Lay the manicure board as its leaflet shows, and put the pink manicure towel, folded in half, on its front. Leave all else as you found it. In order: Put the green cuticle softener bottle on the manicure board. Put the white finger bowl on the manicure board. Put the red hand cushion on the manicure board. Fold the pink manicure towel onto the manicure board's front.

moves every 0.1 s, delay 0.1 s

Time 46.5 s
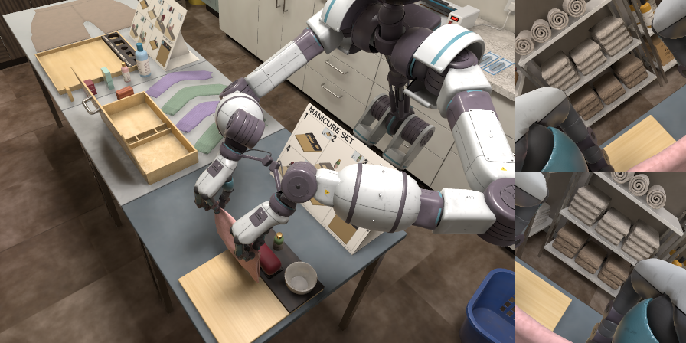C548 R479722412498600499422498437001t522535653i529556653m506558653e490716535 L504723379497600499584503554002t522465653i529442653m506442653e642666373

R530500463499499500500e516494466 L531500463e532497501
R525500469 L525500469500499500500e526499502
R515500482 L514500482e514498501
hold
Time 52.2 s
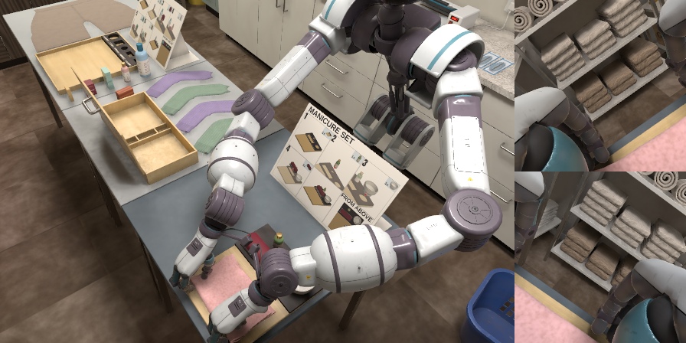C548 R465755376498600498423497436034t521530653i530584655m506584655e503710509 L491755341497600498583503555031t522467653i530416655m506416655e626679376

R501463505t500498500i500504500 L505463500e508482496
R501461510t500502500 L510460499i500498500e511480495
R502460516 L517459497e518480495
R503460523t500501500 L524460497
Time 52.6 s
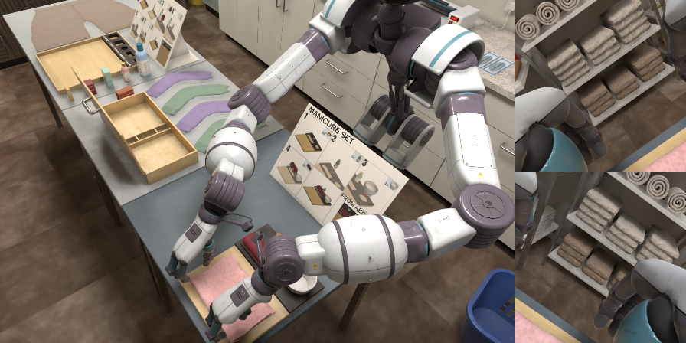C548 R465739378497600498423497436047t521524653i530591655m506591655e499705510 L493740341497600498583503555046t521475653i530409655m506409655e630672375

R503462526e482492519 L527462496
R503469524 L524470497
R503479518 L517478498
R501491509 L508491499
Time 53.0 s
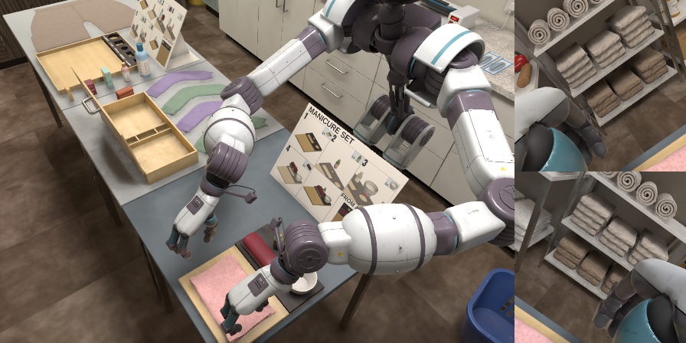C548 R467724388497600497423496436046t521525653i530591655m506591655e492703518 L503725340497600498583504555046t521475653i530409655m506408655e640666373

hold
hold
R500500499
L500499500
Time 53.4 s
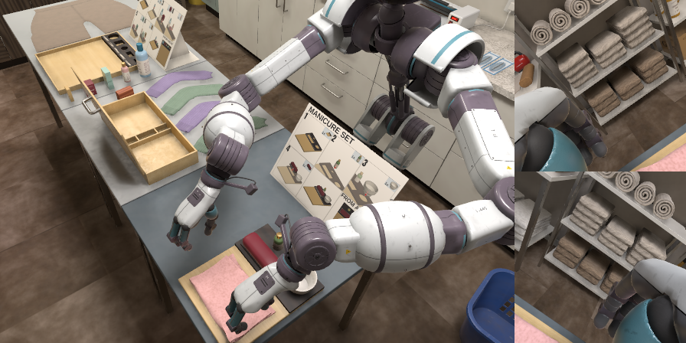C548 R467722390498600498423497436046t521525653i530591655m506591655e491703519 L505723339497600498583503555046t521475653i530409655m506408655e642665373

hold
R501499501 L501498500
R501499500
R501499500 L500499500
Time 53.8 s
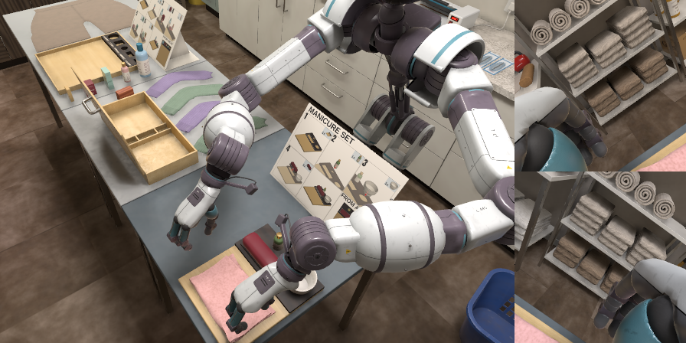C548 R468721390498600498423497436046t521525653i530591655m506591655e491702519 L505722340497600499583503555046t521475653i530409655m506408655e642665373

hold
hold
hold
hold
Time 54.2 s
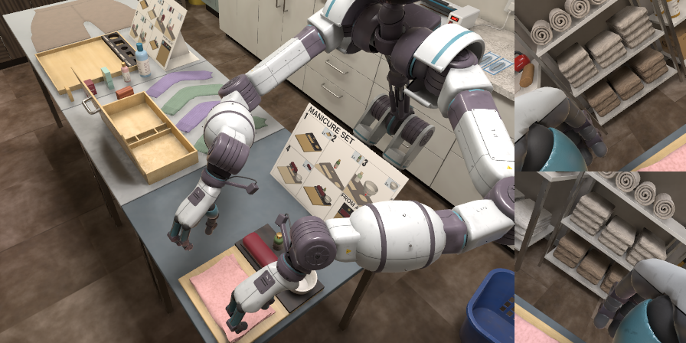C548 R468721390498600498423497436046t521525653i530591655m506591655e491702519 L505722340497600499583503555046t521475653i530409655m506408655e642665373

hold
hold
hold
hold
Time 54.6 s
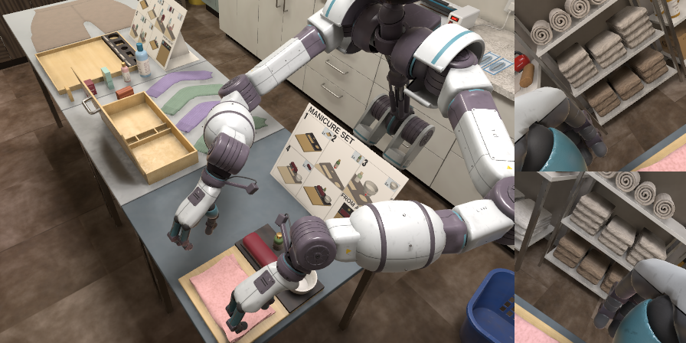C548 R468721390498600498423497436046t521525653i530591655m506591655e491702519 L505722340497600499583503555046t521475653i530409655m506408655e642665373

done
